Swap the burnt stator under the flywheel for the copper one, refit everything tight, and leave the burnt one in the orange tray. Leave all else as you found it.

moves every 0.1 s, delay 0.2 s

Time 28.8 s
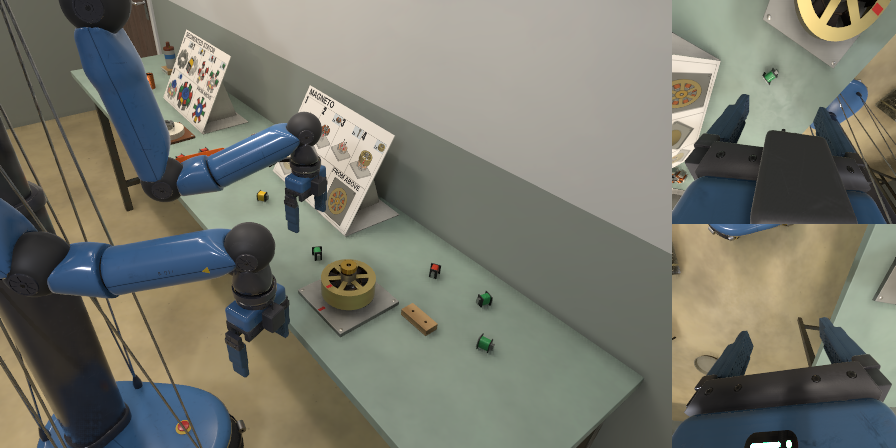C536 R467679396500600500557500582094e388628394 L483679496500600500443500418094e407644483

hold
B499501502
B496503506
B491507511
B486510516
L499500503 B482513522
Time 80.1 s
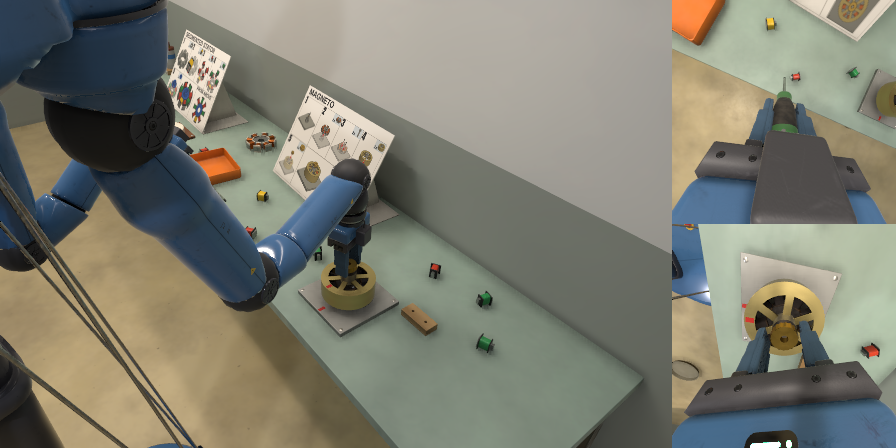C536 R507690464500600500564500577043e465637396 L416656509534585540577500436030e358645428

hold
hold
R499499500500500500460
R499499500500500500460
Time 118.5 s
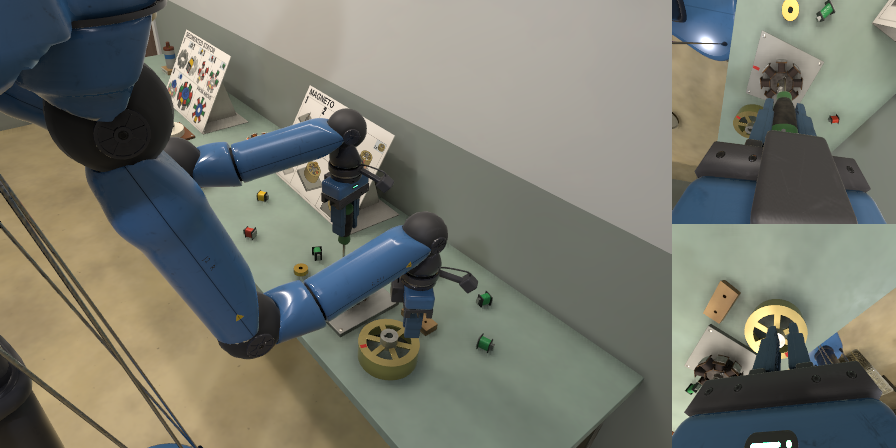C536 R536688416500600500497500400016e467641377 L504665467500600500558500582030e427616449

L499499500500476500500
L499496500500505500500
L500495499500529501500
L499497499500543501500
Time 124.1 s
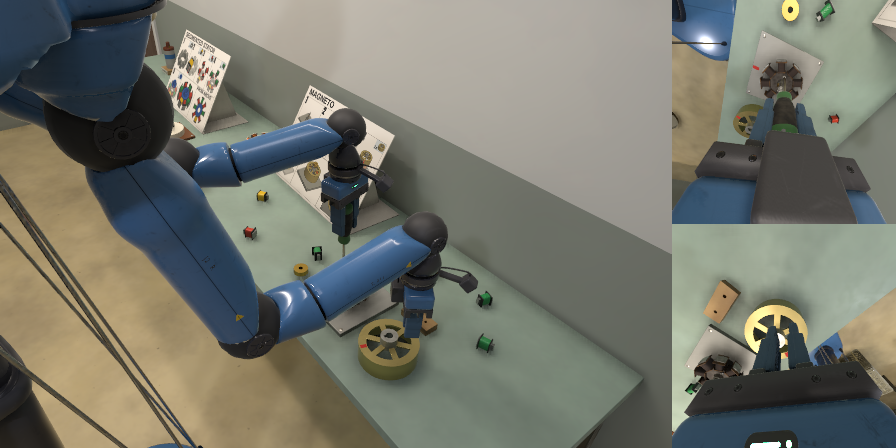C536 R536688416500600500497500400016e467641377 L504665467500600500549500587030e427616449

L500499500500476501500
L500496500500505501500
L499495500500528500500
L499496499500543500500
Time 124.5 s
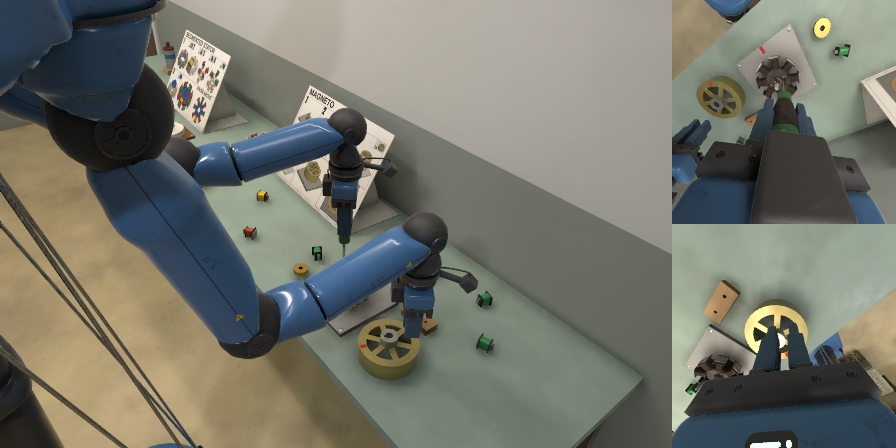C536 R536688416500600500497500400016e467641377 L504665467500600500512500599030e427615449

L498499498500549500500
L499499499500550500500
L499500499500551500500
L499500500500551500500
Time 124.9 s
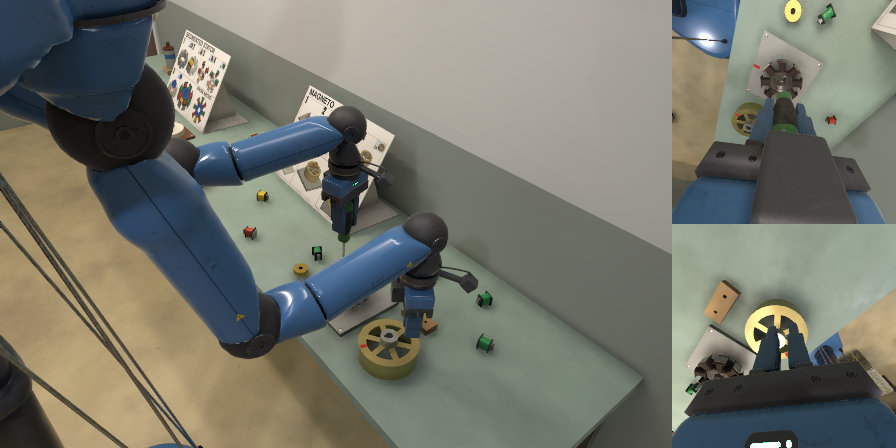C536 R536688416500600500497500400016e467641377 L504664467500600500570500572030e427616448

L499500500500550500500
L499499500500550500500
L498499500500550500500
L498499500500551500500
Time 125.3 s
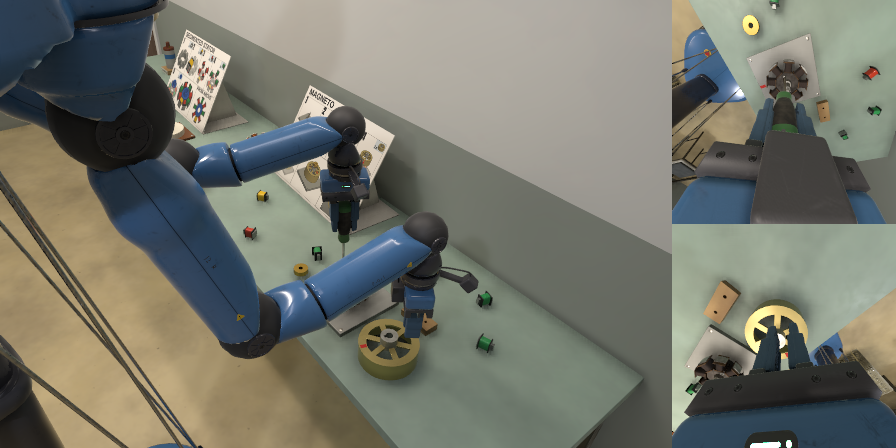C536 R536688416500600500497500400016e467641377 L504664467500600500600500502030e426616448

L499499500500551500500
L499500501500550501500
L499500501500550501500
L500499501500551500500
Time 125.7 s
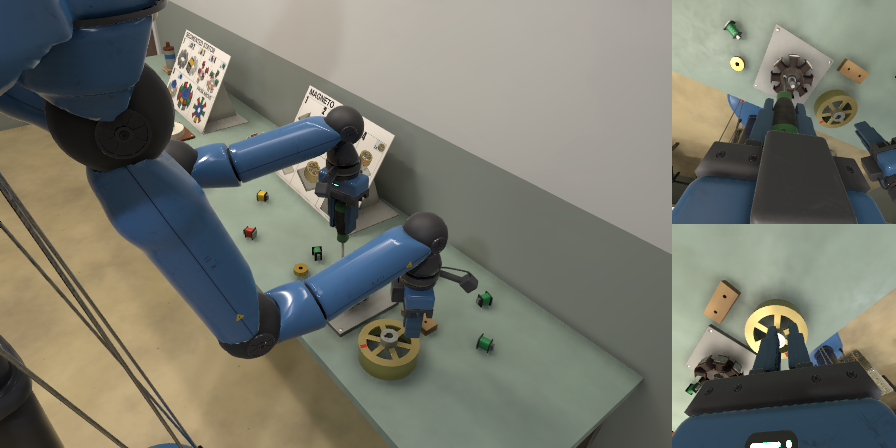C536 R536688416500600500497500400016e467641377 L503664467500600500573500432030e426617448

L500499501500551500500
L500499501500550500500
L500499501500550500500
L500500501500550500500
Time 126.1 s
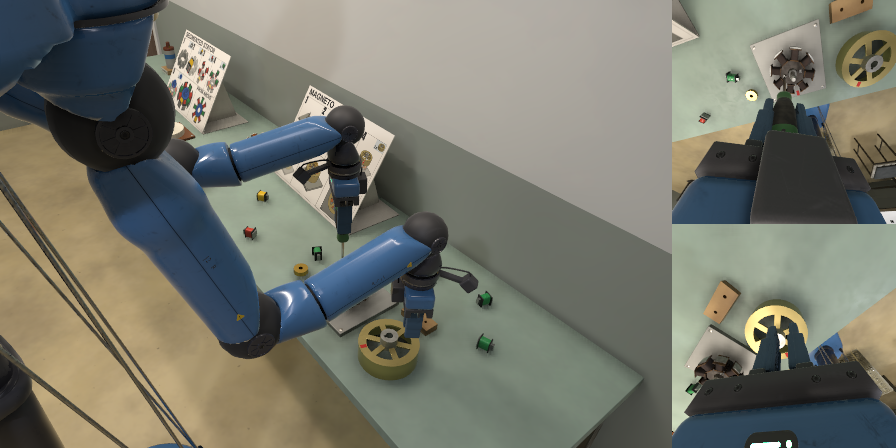C536 R536688416500600500497500400016e467641377 L503664468499600500504500400030e426616449

L500500501500551500500
L501499501500551500500
L501499500500550500500
L500499500500550500500
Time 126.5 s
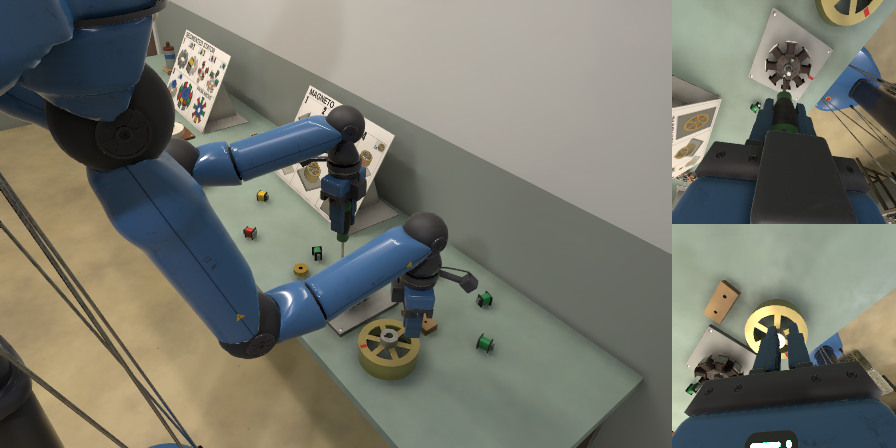C536 R536688416500600500497500400016e467641377 L503664468500600500433500425030e427616449

L500500500500551500500
L501501500500548500500
L501504500500536500500
L500507500500524500500
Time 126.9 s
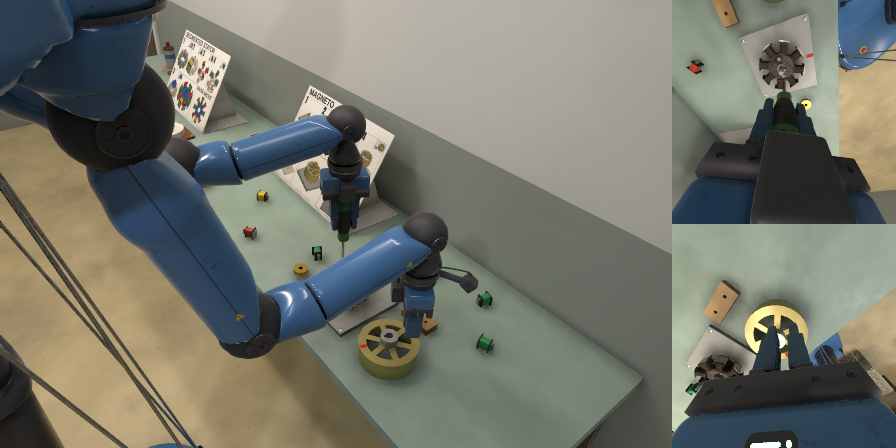C536 R536688416500600500497500400016e467641377 L504664468500600500400500493030e427616449

L499505500500512500500
L499504500
hold
hold
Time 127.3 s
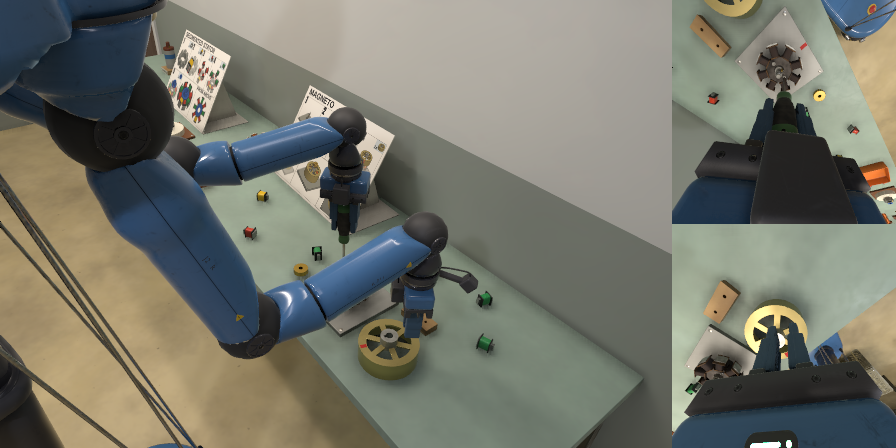C536 R536688416500600500497500400016e467641377 L504665468500600500403500524030e427615449

L499504500500477500500
L498504500500454500500
L498504500500446500500
L498504500500445500500
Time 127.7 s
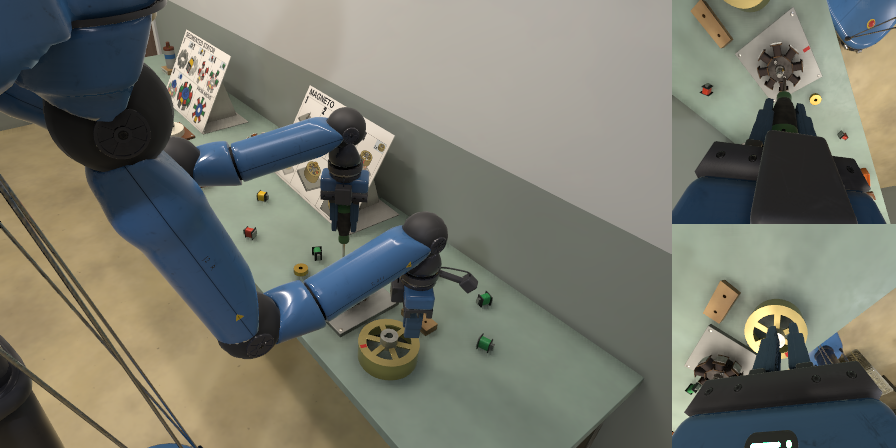C536 R536688416500600500497500400016e467641377 L504665468500600500400500501030e427616449

L498504500500445500500
L499504500500445501500
L499504500500445501500
L498504499500445500500
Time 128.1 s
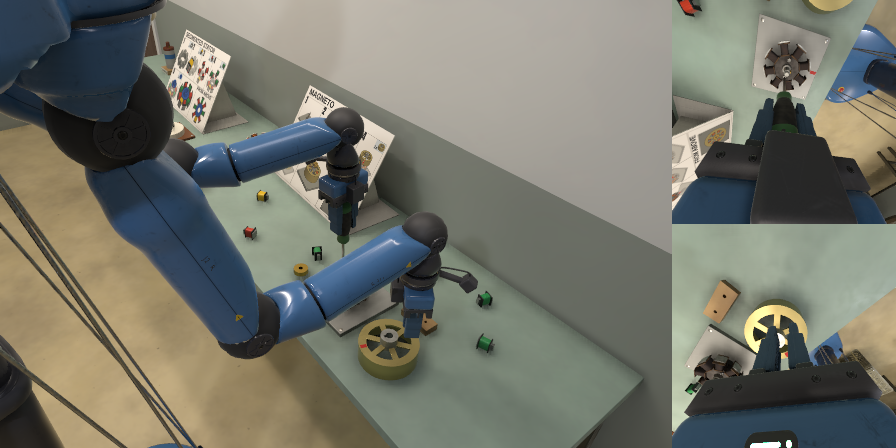C536 R536688416500600500497500400016e467641377 L503665468501600500431501428030e426616449

L498504499500445500500
L499504499500445501500
L500504499500445501500
L499504499500445500500
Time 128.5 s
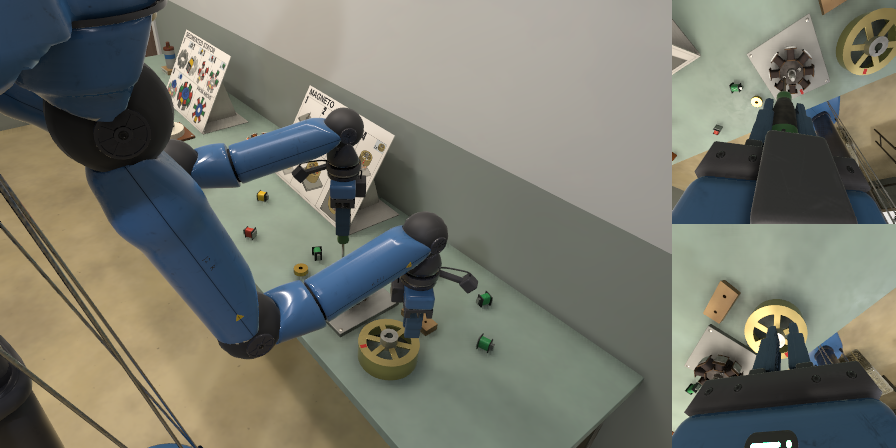C536 R536688416500600500497500400016e467641377 L503665467501600500506500400030e426617449

L499504499500445500500
L500504499500445500500
L500504499499445501500
L500504500499445501500
